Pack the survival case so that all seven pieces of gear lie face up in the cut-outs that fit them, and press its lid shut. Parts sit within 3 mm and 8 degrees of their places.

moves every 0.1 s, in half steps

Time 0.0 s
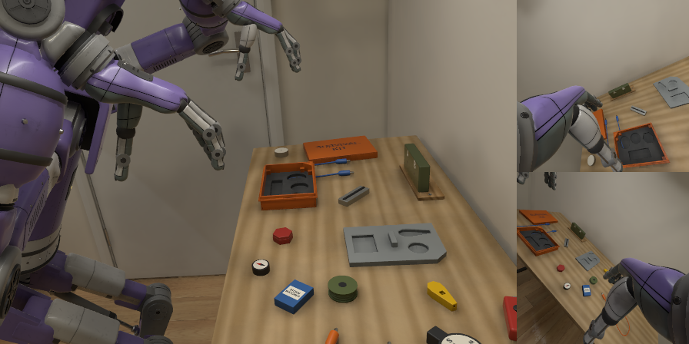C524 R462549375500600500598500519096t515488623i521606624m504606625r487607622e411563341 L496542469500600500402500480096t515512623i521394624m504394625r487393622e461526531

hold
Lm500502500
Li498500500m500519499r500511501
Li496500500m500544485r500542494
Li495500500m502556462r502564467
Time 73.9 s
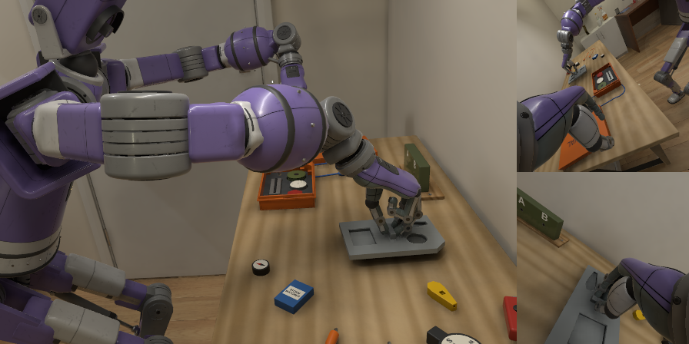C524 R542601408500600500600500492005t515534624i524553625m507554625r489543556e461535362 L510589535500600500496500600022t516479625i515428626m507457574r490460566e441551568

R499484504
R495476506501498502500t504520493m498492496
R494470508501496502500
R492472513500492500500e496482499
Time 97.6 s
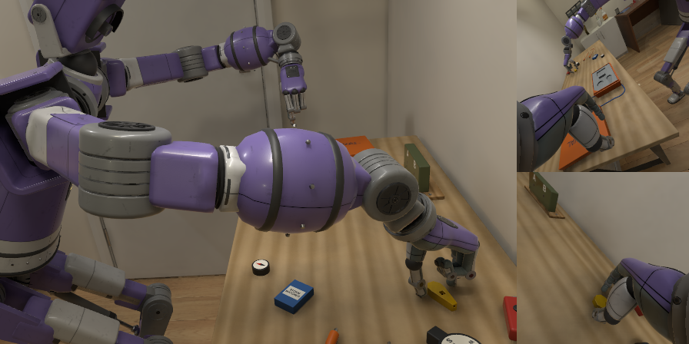C524 R549607376500600500595500530022t515522624i515572625m506544574r490540566e456541356 L509589535500600500496500600022t516479625i515428626m507457574r490460566e441551568

hold
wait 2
Rt500505500i500496500
hold
Rt500505500
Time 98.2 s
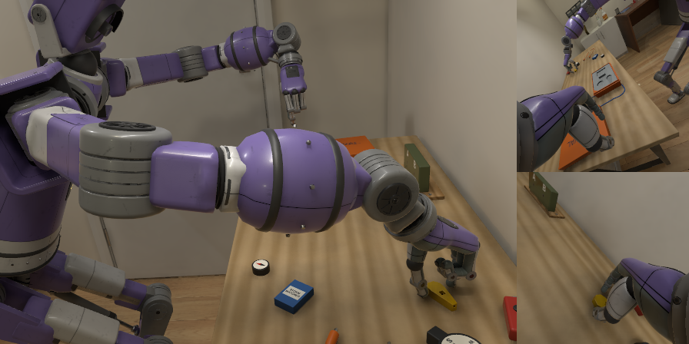C524 R549607376500600500595500530017t515525624i515570625m506544574r490540566e456541356 L510589535500600500496500600022t516479625i515428626m507457574r490460566e441551568

Rt500504500i500496500
Rt500504500i500496500
Rt500504500
Rt500504500i500496500
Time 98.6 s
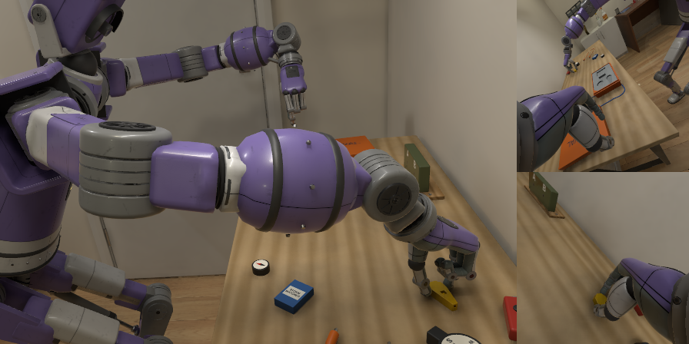C524 R549607376500600500595500530011t515529624i515566625m506544574r490540566e456541356 L510589535500600500496500600022t516479625i515428626m507457574r490460566e441551568

Rt500504500i500496500
Rt500499500i500498500
Rt500503499i500497499
Rt501508498i501493498m500500498r500500498
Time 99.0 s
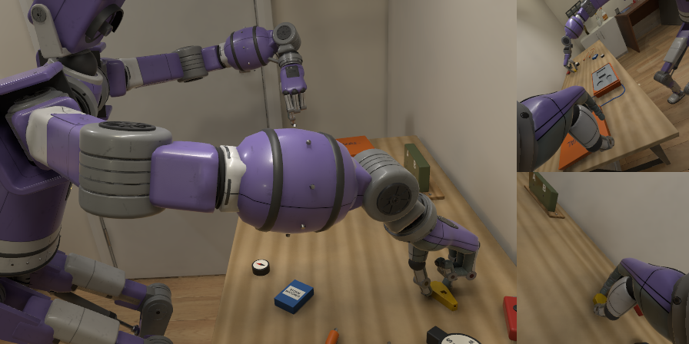C524 R549607376500600500595500530009t515530624i515565625m506544574r490540566e456541356 L510589535500600500496500600022t516479625i515428626m507457574r490460566e441551568

Rt501512496i501490497m500500497r500500497
Rt501511497m500500497
Rt501511497i502489497m500500497r500500497
Ri502489497m500500497r500500497
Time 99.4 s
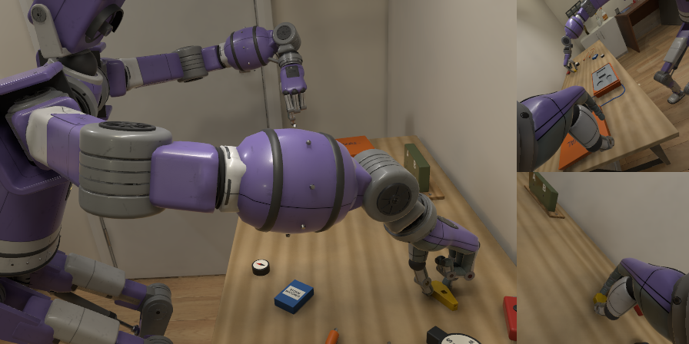C524 R549607376500600500595500530007t515532624i516564625m506544570r490540562e456541356 L510589535500600500496500600022t516479625i515428626m507457574r490460566e441551568

Rm500500497
Rm500500497r500500497
hold
R500498500m500500497r500501497
R500494500
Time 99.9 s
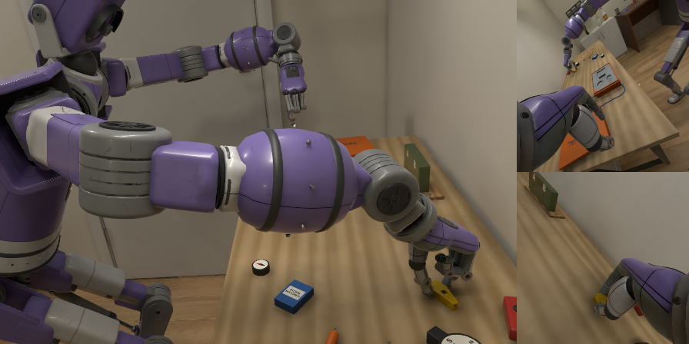C524 R549607376500600500595500530007t515532624i516564625m506544566r490541558e456541356 L510589535500600500496500600022t516479625i515428626m507457574r490460566e441551568

R500490500m500500497r500501498
R500484500
R500478500
R500476500m500501499r500501499
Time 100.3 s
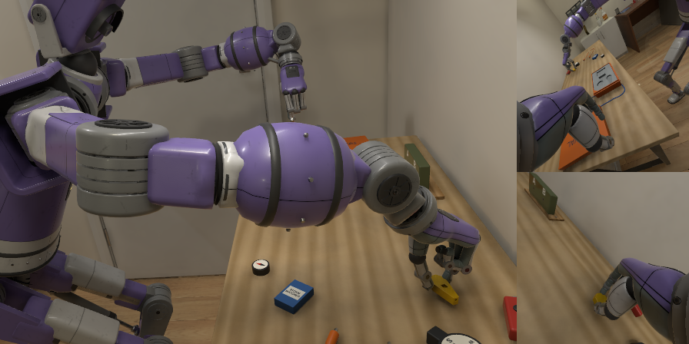C524 R549605376500600500595500530007t515532624i516564625m506544564r490542557e455541356 L510589535500600500496500600022t516479625i515428626m507457574r490460566e441551568

R499476498
R497482499
R500488500
hold
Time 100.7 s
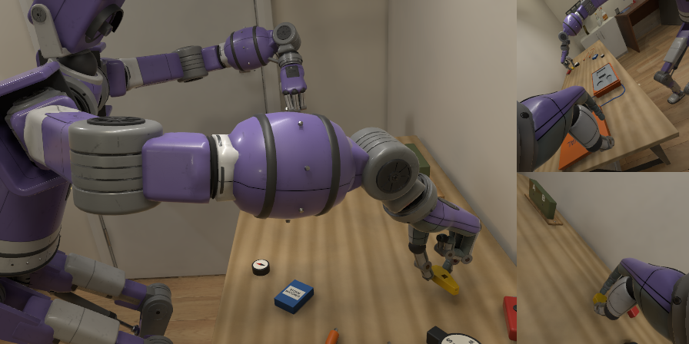C524 R549600376500600500595500530008t515532624i516564625m506545563r490542556e454540355 L510589535500600500496500600022t516479625i515428626m507457574r490460566e441551568

hold
hold
R498498501
R499496503500498500500
R496488508500494500500
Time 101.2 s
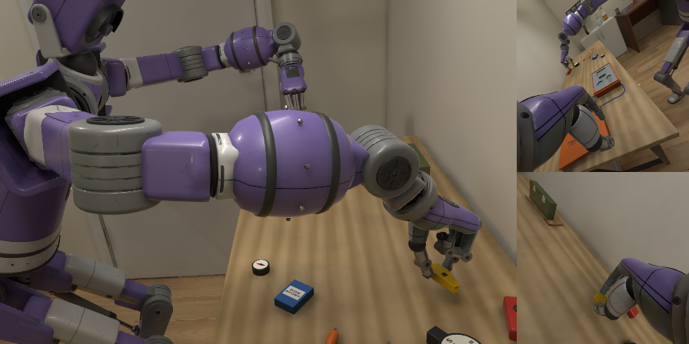C524 R549599376500600500595500530008t515532624i516564625m506545563r490543556e454539355 L510589535500600500496500600022t516479625i515428626m507457574r490460566e441551568

R492480515500488500500
R486474523500480500500
R481470533500474500500
R479474540500470500500
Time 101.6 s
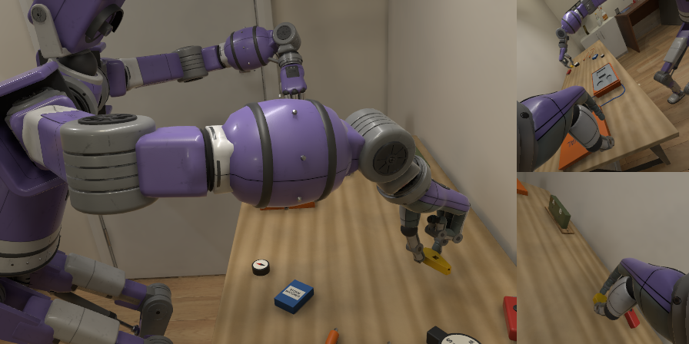C524 R546594381500600500590500543008t515532624i516564625m506545563r490543556e453539354 L510589535500600500496500600022t516479625i515428626m507457574r490460566e441551568

R478482543500466500500
R476490543501464502500
R476494545501464502500e505494503
R478496549500464500500
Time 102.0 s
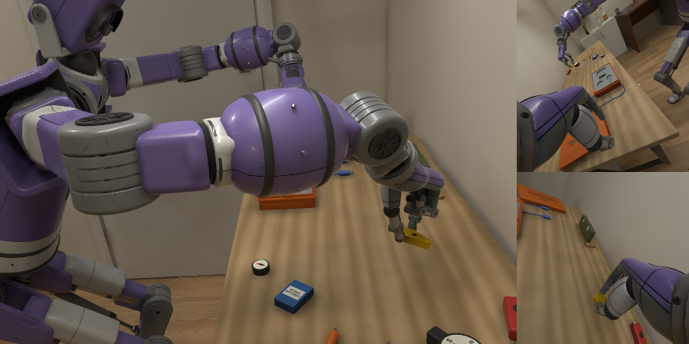C524 R541591391500600500576500565008t515532624i516564625m506545563r490543556e453538354 L510589535500600500496500600022t516479625i515428626m507457574r490460566e441551568

R476498550500464500500
R475498548501464502500
R476496545501464502500
R476496545500464500500
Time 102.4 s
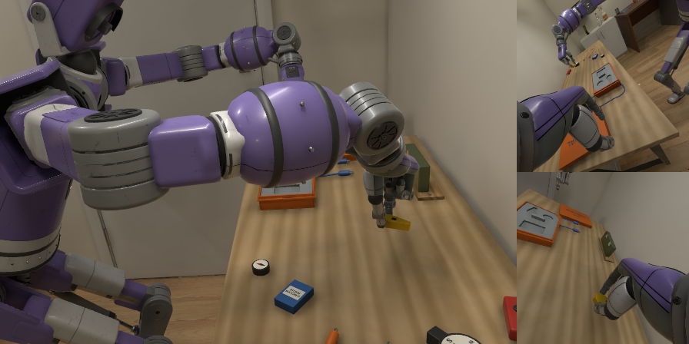C524 R536591401500600500555500583008t515532624i516564625m506545563r490543556e456538356 L510589535500600500496500600022t516479625i515428626m507457574r490460566e441551568

R475498548500464500500
R475494548503464501500e517496514
R476494545501464502500
R477494547500464500500
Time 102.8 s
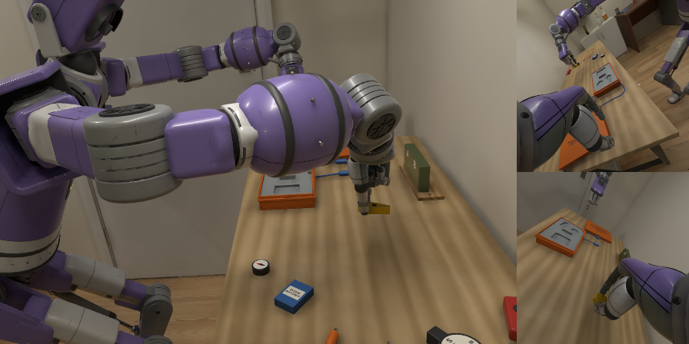C524 R531590410500600500534500594008t515532624i516564625m506545563r490543556e459538359 L510589535500600500496500600022t516479625i515428626m507457574r490460566e441551568

R477496547500464500500
R473496548500464500500
R473496546500466500500
R471496547501464502500e519492521
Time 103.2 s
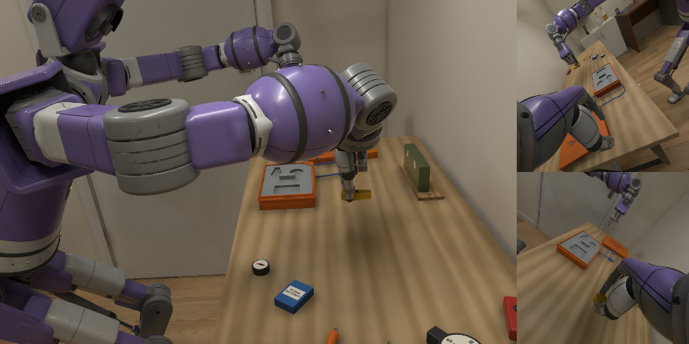C524 R525589422501600500504500600008t515532624i516564625m506545563r490543556e463538363 L510589535500600500496500600022t516479625i515428626m507457574r490460566e441551568

R473494546501464502500
R476496545500466500500
R477500547500464500500
R476502545501464502500
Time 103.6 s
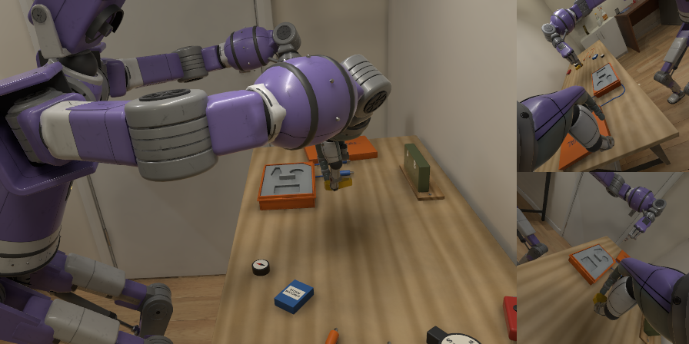C524 R520588432501600500477500597008t515532624i516564625m506545563r490543556e468537369 L509589535500600500496500600022t516479625i515428626m507457574r490460566e441551568

R476502545501464502500
R476504545500464500500
R476504545500466500500e521496535
R475502548500464500500
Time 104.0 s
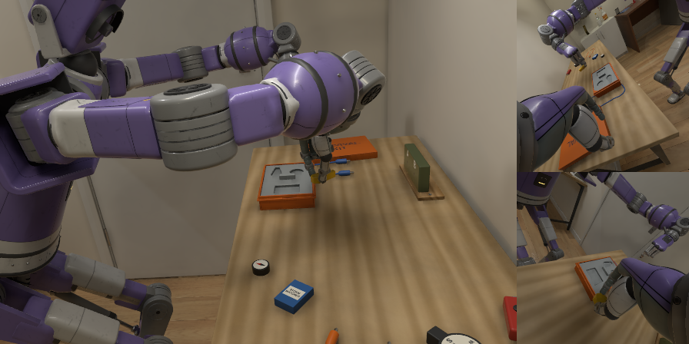C524 R514589442500600500452500588008t515532624i516564625m506545563r490543556e473538376 L510589535500600500496500600022t516479625i515428626m507457574r490460566e441551568

R477502547500464500500
R476502545501466502500
R474502546501464502500
R474502546500464500500e519498547
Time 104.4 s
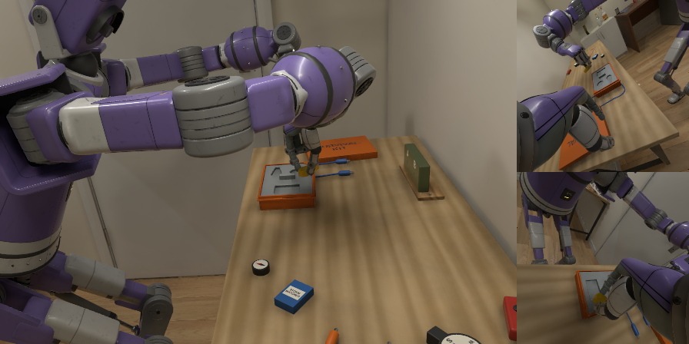C524 R509589452500600500430500571008t515532624i516564625m506545563r490543556e478538386 L510589535500600500496500600022t516479625i515428626m507457574r490460566e441551568

R474504546500464500500
R474504546500464500500
R476504545500466500500
R476502545500464500500e514496557
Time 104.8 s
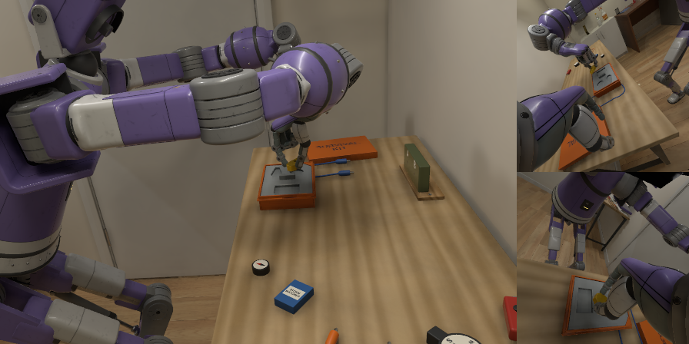C524 R504590462500600500413500550008t515532624i516564625m506545563r490543556e482539397 L510589535500600500496500600022t516479625i515428626m507457574r490460566e441551568

R478500545500464500500
R478502545500464500500
R476506543500466500500
R479506540499468498500
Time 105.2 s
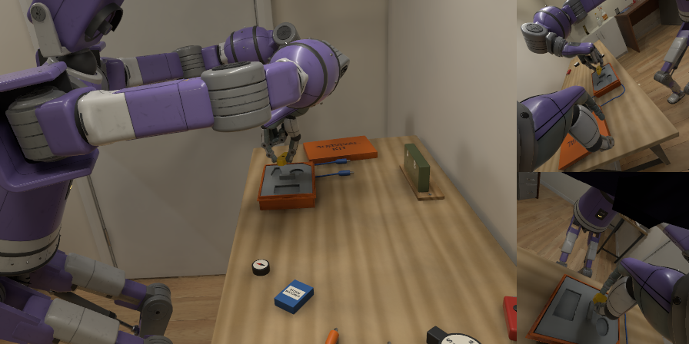C524 R499591472500600500403500525008t515532624i516564625m506545563r490543556e484539409 L510589535500600500496500600022t516479625i515428626m507457574r490460566e441551568

R482510535499472498500
R486518528500480500500
R493522519500488500500e500506527
R497522511500494500500
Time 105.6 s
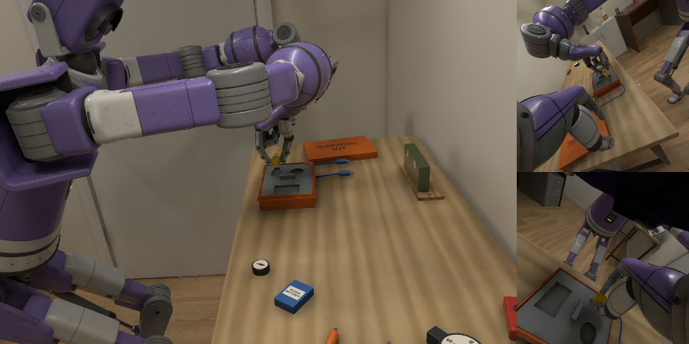C524 R496594478500600500400500509008t515532624i516564625m506545563r490543556e484540418 L510589535500600500496500600022t516479625i515428626m507457574r490460566e441551568

R497518505
R498518501
R500512500
R502508499
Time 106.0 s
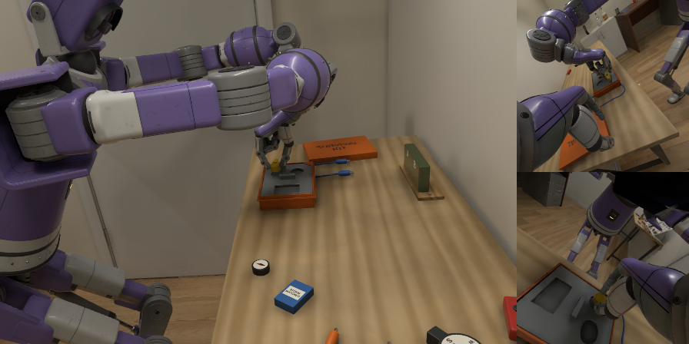C524 R495597478500600500400500508008t515532624i516564625m506545563r490543556e484542419 L510589535500600500496500600022t516479625i515428626m507457574r490460566e441551568

hold
hold
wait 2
R498500501
R498502501
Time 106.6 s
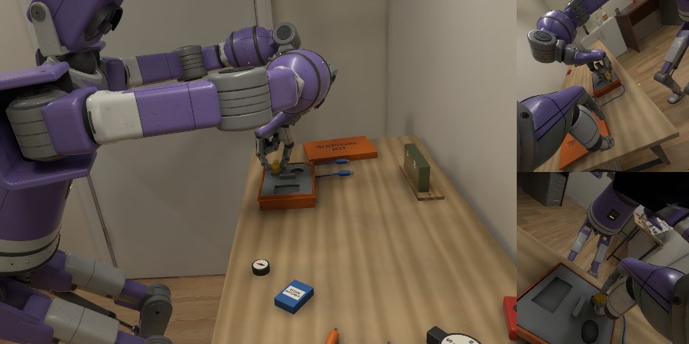C524 R495598479500600500400500508008t515532624i516564625m506545563r490543556e484542419 L510589535500600500496500600022t516479625i515428626m507457574r490460566e441551568

R500504500
R501506497
R501506497
R500506500
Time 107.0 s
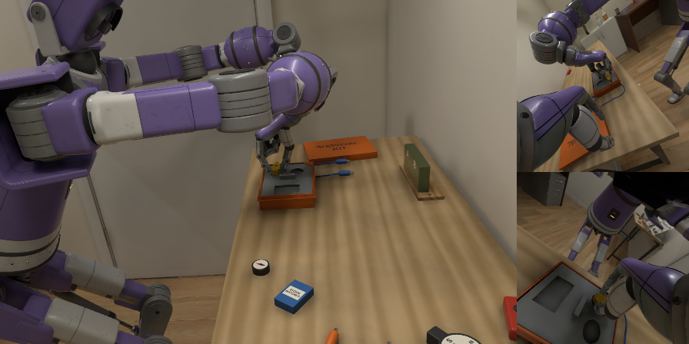C524 R496599478500600500400500508008t515532624i516564625m506545563r490543556e484543419 L510589535500600500496500600022t516479625i515428626m507457574r490460566e441551568

R500506500
R500506500
R500504500
hold
hold
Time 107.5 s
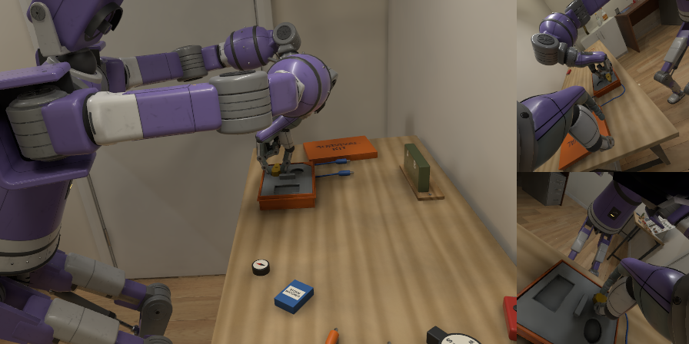C524 R496600478500600500400500508008t515532624i516564625m506545563r490543556e484544419 L510589535500600500496500600022t516479625i515428626m507457574r490460566e441551568

hold
R500502500
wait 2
Rt501507498i501492498
Rt500502499i500497499
Rt500499500i500501500
Rt500499500i500502500
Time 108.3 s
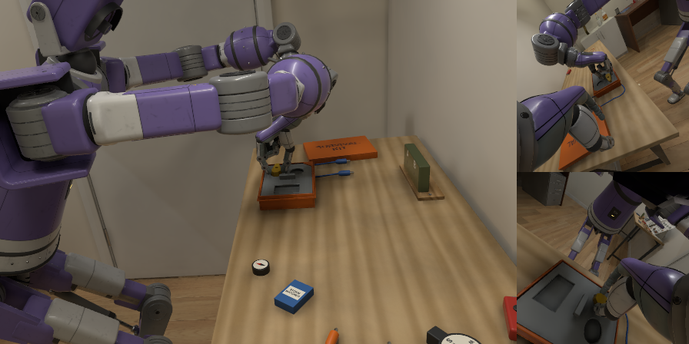C524 R496600478500600500400500508010t515530624i515565625m506545563r490543556e484544419 L509589535500600500496500600022t516479625i515428626m507457574r490460566e441551568

Rt500499500i500502500
Rt500498500i500503500
Rt500497500i500503500
Ri500503500
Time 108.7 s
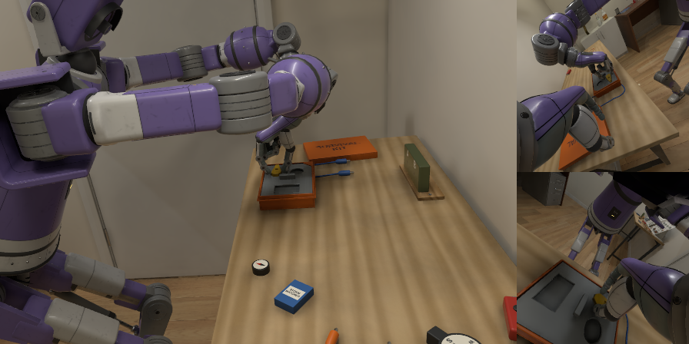C524 R495600478500600500400500508013t515528624i516567625m506545563r490543556e484544419 L509589535500600500496500600022t516479625i515428626m507457574r490460566e441551568

Rt500497500i500503500
R500500500
hold
Rt501499500i500501501
Rt500499500i499502500m500499511r500498510
Rt500504499i500497499m500499510r500498509
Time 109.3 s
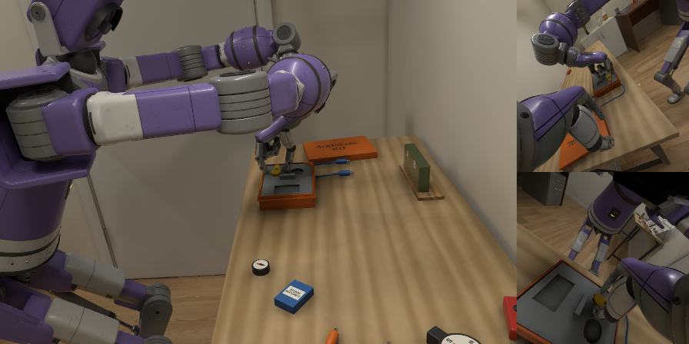C524 R495600478500600500400500508016t515526624i515570625m506544568r490541560e484544419 L510589535500600500496500600022t516479625i515428626m507457574r490460566e441551568

R500500500t500499500i500499500m500500506r500499505
R500496500m500500502r500500503
R498486501t500497501m500500502
R498478501
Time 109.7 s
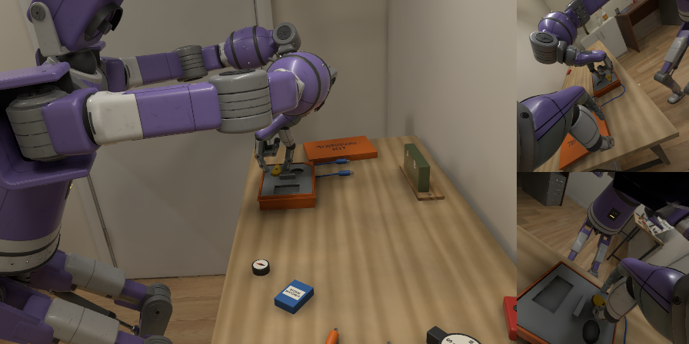C524 R495598478500600500400500508016t515525624i516569625m507543573r490540565e484543419 L510589535500600500496500600022t516479625i515428626m507457574r490460566e441551568

R499476503
R501478502e501482502
R500486500
R500492500
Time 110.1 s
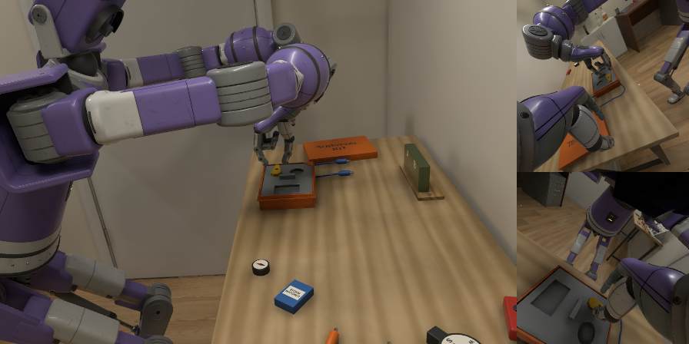C524 R495595479500600500400500508017t515525624i516569625m507544574r490540566e484540418 L509589535500600500496500600022t516479625i515428626m507457574r490460566e441551568

hold
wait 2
R499500498t500494500i499506500
R501498496500502500500t500492500i499508500
R500492487500510500500t500492500
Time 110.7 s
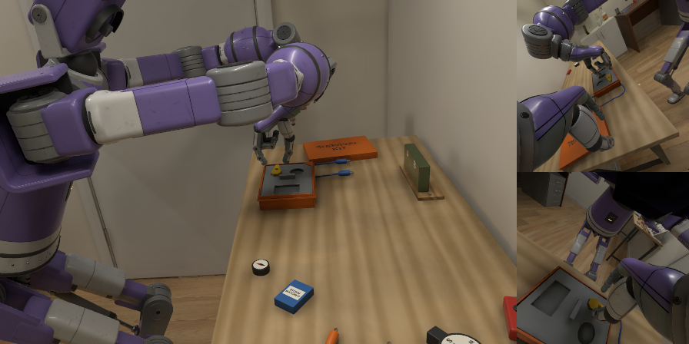C524 R495594478500600500400500509023t515521624i515573625m507544574r490540566e484540418 L510589535500600500496500600022t516479625i515428626m507457574r490460566e441551568

R498488480500516500500i500504500
R496486468500524500500
R496488459500530500500
R494492456500534500500
